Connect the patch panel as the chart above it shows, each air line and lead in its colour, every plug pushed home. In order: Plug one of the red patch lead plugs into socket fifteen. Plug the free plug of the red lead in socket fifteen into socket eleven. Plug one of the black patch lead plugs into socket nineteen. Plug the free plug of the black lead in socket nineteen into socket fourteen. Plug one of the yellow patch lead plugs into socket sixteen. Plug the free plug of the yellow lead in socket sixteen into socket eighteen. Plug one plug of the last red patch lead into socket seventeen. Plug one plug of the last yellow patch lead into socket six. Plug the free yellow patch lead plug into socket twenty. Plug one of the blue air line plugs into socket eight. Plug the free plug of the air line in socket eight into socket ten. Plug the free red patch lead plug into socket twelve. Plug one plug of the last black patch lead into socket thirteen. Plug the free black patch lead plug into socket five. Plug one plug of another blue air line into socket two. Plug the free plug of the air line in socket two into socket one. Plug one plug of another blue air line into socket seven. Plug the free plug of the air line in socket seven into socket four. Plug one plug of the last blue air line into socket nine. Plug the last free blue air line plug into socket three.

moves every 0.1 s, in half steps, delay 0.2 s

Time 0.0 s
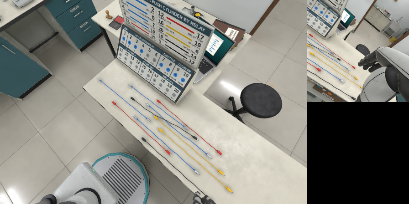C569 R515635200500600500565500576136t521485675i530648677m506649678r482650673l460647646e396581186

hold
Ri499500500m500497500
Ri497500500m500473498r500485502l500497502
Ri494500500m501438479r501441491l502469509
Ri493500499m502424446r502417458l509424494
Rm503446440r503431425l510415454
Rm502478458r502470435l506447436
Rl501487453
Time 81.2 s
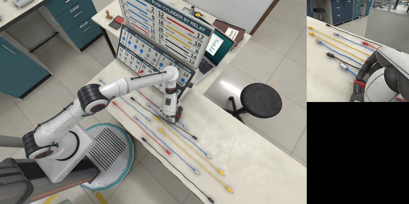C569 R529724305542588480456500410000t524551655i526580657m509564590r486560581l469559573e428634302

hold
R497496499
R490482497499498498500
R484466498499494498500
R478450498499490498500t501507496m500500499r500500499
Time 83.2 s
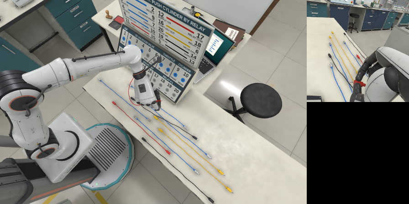C569 R493687320536593501506498400000t525552655i527579657m509564589r486561580l469559572e391590290

R448474526499482509500
R449476528499482509500
R449478530498482507500
R448480531498482507500
R448482531499484509500
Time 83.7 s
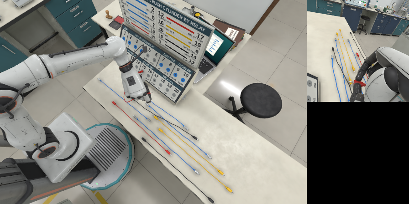C569 R480681328529596505522498402000t525552655i527579657m509564589r486561580l469559572e383586287

R448484533499484509500
R449484535500484506500
R447486535500484506500
R449490535498486507500
R450490536498486507500
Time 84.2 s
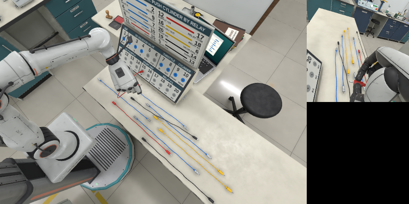C569 R466677338522597508537499407000t525552655i527579657m509564589r486561580l469559572e375583284

R450490536498486505500
R450492536498486505500t502512493i501489493
R450496536498486507500t502514493i501488493
R450498536498488507500t503514493i502487493
R451498540498488507500
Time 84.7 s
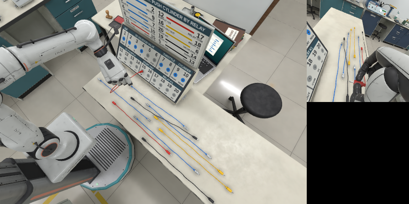C569 R450675349516598508550499414000t525552654i526579656m509564589r486561580l469559572e370583284

R452500542498488505500t502513494i502488494
R454502541498488505500t502511494i501490494
R454504541498488507500t502510495i501491495m500501500l500500499
R454506543498488507500t501509496i501492496
R457508544498490505500t501507497i500494497
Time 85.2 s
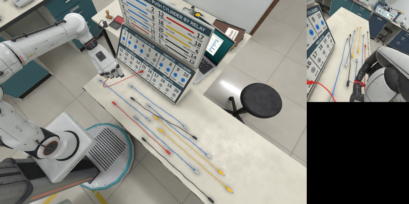C569 R438675360511599506559499419000t525552654i527579657m509564589r486561580l469559572e369583288

R457510544498490505500t501506497
R458512546500490504500t501507497i501493496
R462514547500490504500t501509496i502491495
R464518546498492505500t501511495i502490494
R465520548498492505500t501512494i502488493
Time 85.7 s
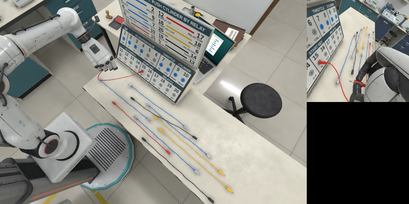C569 R425679375506600504567499426000t525552654i526579657m509564589r486561579l468559572e368587298

R467522549498492505500t502513494i503487493l501500501
R471524548498494505500t502514493
R472528549500494504500t502515493i503486493
R476530548500494504500
R481530550498494505500
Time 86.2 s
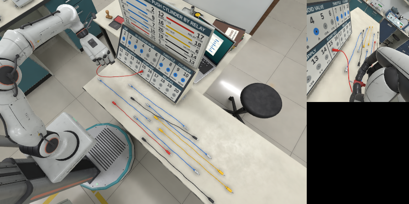C569 R417685387502600500571499430000t525552654i528579657m509564589r486561579l469559572e367593308

R487532550498496505500
R494536552500496504500
R505540547500496504500
R515540544500498504500
R523542543500500504500
